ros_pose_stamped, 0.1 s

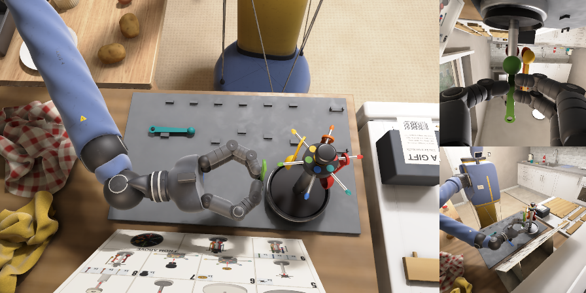R 867 63 1000, -29 96 -1, -96 -29 1, 6, tips 0 -17 159, 15 12 160, -15 12 160. Base. Camera 1040 47 1555, -37 -12 -92, -21 98 -5
pose: {position: {x: 0.8666, y: 0.0634, z: 0.9997}, orientation: {x: -0.568, y: 0.426, z: 0.567, w: 0.418}}
gripper: {position: 0.0060}
thumb: {thumb_x: 0.0000, thumb_y: -0.0165, thumb_z: 0.1587}
index: {index_x: 0.0152, index_y: 0.0121, index_z: 0.1597}
middle: {middle_x: -0.0152, middle_y: 0.0119, middle_z: 0.1599}
base: {forward: 0.0000, left: 0.0000, turn_left: 0.000}

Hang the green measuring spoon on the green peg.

pose: {position: {x: 0.8645, y: 0.0776, z: 0.9998}, orientation: {x: -0.577, y: 0.424, z: 0.569, w: 0.404}}
gripper: {position: 0.0000}
thumb: {thumb_x: 0.0000, thumb_y: -0.0115, thumb_z: 0.1557}
index: {index_x: 0.0152, index_y: 0.0093, index_z: 0.1585}
middle: {middle_x: -0.0152, middle_y: 0.0071, middle_z: 0.1574}
base: {forward: 0.0000, left: 0.0000, turn_left: -0.001}
